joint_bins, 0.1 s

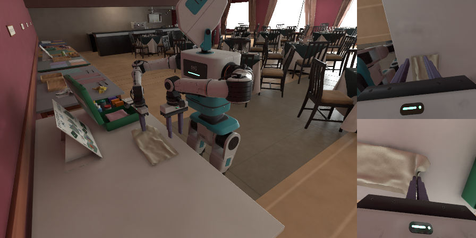R joints 80 47 -99 111 78 -77 67, 407 -198 856, -1 0 -100, -3 -100 0, 4. L joints 100 39 -100 119 -85 83 -12, 377 134 977, 0 0 -100, 100 -1 0, 50. Torso joints 403. Base. Camera 820 818 1500, -49 -73 -48, -82 58 -3

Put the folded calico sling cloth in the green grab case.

130 131 129 129 130 126 125 11 128 128 128 128 128 128 128 100 128 128 128 128
